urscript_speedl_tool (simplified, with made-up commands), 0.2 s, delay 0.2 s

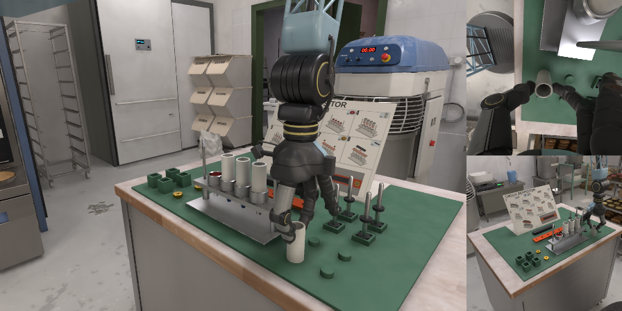R 118 295 506, 1 100 1, 66 -1 75, 28, tips 0 -28 175, 30 112 167, 0 24 177, -30 108 170. Camera 1277, -1 28 96, 100 2 0

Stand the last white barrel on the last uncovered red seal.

speedl(in_tool([0.000, 0.001, -0.066, 0.00, 0.00, 0.00]), a=5)
rq_move(233)
set_thumb([0.000, 0.000, 0.000])
set_index([0.000, -0.005, 0.002])
set_middle([0.000, 0.000, 0.000])
set_ring([0.000, 0.000, 0.000])
